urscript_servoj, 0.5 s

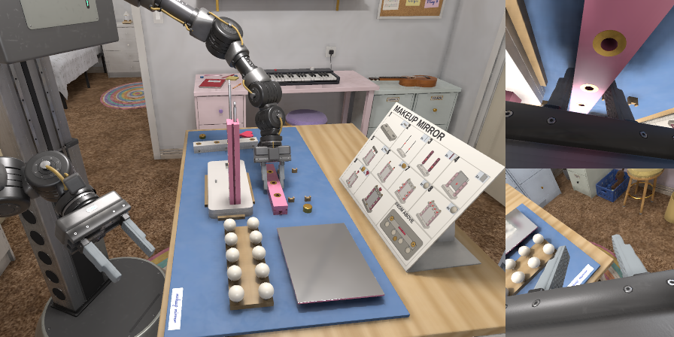R joints 57 50 -124 107 57 -63 -110, 546 -362 978, 85 -18 -50, -21 -98 0, 60. L joints 60 22 -106 49 -27 12 59, 623 182 831, 23 -45 -86, 89 46 0, 40. Torso joints 920. Base. Camera 884 -684 1386, -31 82 -48, 93 36 0
servoj([0.9948, 0.8675, -2.1560, 1.8738, 1.0008, -1.0944, -1.9237]) # right
rq_move(117) # right
servoj([1.0541, 0.3784, -1.8425, 0.8614, -0.4681, 0.2058, 1.0247]) # left
rq_move(163) # left
set_torso([0.920])
set_base([0.000, 0.000, 0.0000])

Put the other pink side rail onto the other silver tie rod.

servoj([0.9943, 0.8683, -2.1572, 1.8752, 1.0056, -1.0935, -1.9268]) # right
servoj([1.1286, 0.4573, -1.8159, 1.0614, -0.5189, 0.1010, 1.0675]) # left
rq_move(186) # left
